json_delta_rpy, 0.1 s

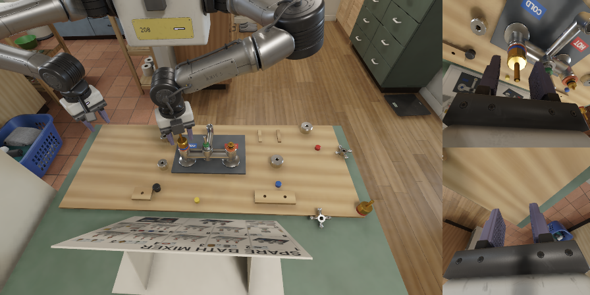R 417 -177 1019, 0 0 -100, 76 -65 0, 40. L 458 89 998, 0 0 -100, -34 94 0, 46. Base. Camera 889 252 1485, -62 -6 -78, -4 100 -5

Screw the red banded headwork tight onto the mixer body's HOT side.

{"left": {"position": {"x": -0.3, "y": 2.0, "z": 8.0}, "rotation": {"roll": 0.0, "pitch": 0.0, "yaw": 3.8}}}
